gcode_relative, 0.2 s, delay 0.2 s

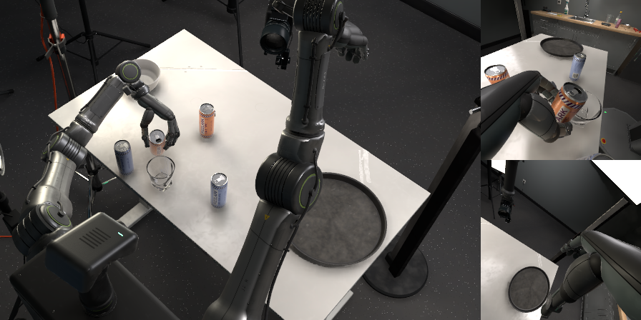R 710 -29 695, 0 0 -100, 100 0 0, 114, tips 18 -13 147, 25 124 148, 5 125 149, -15 125 145, -33 123 122. L 589 446 116, -51 -35 -78, -65 76 8, 42, tips 18 -25 148, 25 -83 149, 4 -87 149, -15 -84 145, -33 -83 130. Camera -119 -461 1534, 48 37 -80, 67 -74 5

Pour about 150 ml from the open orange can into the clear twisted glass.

T1 G91 G1 X-0.3 Y0.0 Z0.2
T2 G91 G1 X0.9 Y1.9 Z-1.0 A5.7 B-4.2 C-0.2 S27.4
